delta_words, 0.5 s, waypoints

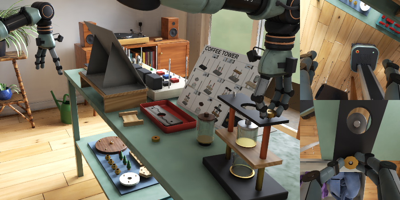R 279 278 661, 0 100 0, 86 0 51, 19, tips 0 -19 145, 12 17 146, -12 18 146. L -426 332 1252, 0 100 0, 77 0 -64, 126, tips 0 75 145, 12 -74 147, -12 -74 147. Base. Camera 525, 0 36 93, 100 0 0

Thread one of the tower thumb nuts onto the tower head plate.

R right 1 down 1 away 3 cw 63 close 15t500520491i500485494m500483493 L right 0 tipaway 0 B500500500
